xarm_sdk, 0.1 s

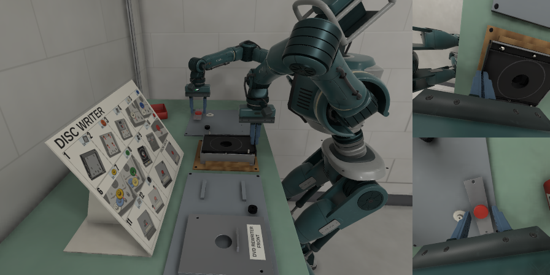R 525 -206 26, 0 0 -100, 100 1 0, 48. L 294 137 52, -1 -1 -100, 100 1 -1, 3. Base. Camera 385 914 448, 8 -89 -45, -100 -9 -1
right.set_servo_cartesian([525.2, -205.6, 26.5, 179.7, -0.2, 90.8])
right.set_gripper_position(369)
left.set_servo_cartesian([294.3, 137.2, 52.3, -179.6, 0.4, 90.8])
left.set_gripper_position(22)
base.move(0.0, 0.0, 0.0)

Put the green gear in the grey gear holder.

right.set_servo_cartesian([523.7, -203.0, 60.5, 179.8, -0.2, 90.7])
left.set_servo_cartesian([294.2, 139.4, 83.2, -179.6, 0.3, 90.8])
left.set_gripper_position(2)
base.move(-0.1, 0.0, 0.0)
